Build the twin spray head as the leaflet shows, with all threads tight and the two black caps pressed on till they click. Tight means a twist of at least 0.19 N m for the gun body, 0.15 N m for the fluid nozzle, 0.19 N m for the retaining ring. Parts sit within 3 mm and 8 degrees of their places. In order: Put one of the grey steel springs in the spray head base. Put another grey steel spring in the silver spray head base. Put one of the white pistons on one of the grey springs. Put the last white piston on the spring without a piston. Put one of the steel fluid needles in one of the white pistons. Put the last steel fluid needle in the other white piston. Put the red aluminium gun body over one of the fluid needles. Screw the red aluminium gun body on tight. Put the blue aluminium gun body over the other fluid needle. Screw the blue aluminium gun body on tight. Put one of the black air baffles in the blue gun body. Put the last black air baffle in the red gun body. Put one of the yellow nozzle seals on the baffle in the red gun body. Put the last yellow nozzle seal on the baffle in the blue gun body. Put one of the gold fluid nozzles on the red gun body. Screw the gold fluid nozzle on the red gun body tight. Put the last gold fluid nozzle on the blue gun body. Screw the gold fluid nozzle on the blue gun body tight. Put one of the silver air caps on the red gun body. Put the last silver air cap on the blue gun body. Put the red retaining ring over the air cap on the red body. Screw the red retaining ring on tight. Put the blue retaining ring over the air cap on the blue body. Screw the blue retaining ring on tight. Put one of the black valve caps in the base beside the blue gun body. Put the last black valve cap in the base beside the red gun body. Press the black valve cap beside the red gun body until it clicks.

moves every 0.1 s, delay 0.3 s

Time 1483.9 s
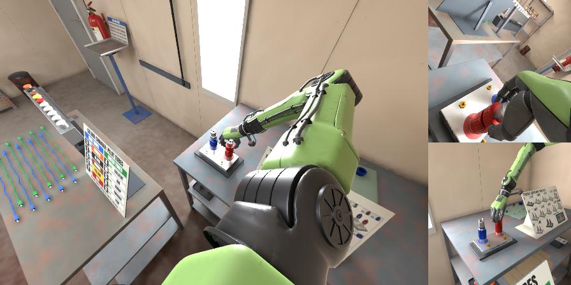C550 R521665381503599511406500533038t515519624i524572625m506573625r490540562e573560336 E448550

R500501501495517502500t504512498m499493498r500501497
R501502501495517502500
R501502502496516502500t506512498r500501498
R501502501497516501500
R500502500499517499500
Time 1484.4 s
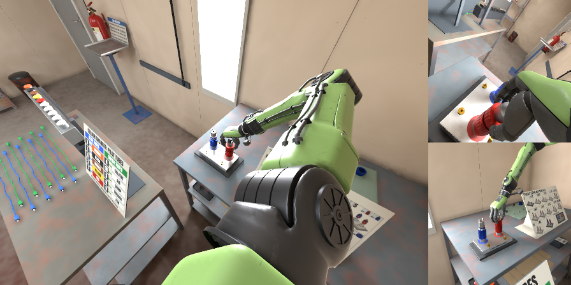C550 R520665382502600502415500553038t512519624i524570625m507573625r490540558e573560337 E448550

R499502499502517498500t507512498r500502499
R499501499502516498500
R500500499501516499500
R501500500500517500500
R502499501500517501500
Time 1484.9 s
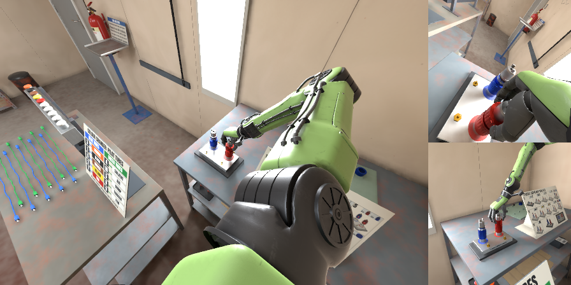C550 R520666382501600499436501576038t513518624i524570625m506573625r490543556e572559337 E448550

R503499501500517501500
R503499501500517500500t501510499m500491498
R503500500500517500500
R502500500500516502500
R502500499500516504500
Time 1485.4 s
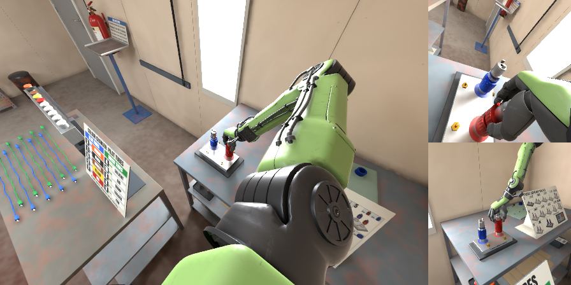C550 R521665382500600499460501592037t518520624i524570625m506574626r490543556e568556339 E448550

R504500499500516507500
R504500500499514507500
hold
Rt502506499i499498499m499495498
Rt500501500i500499500m499500500
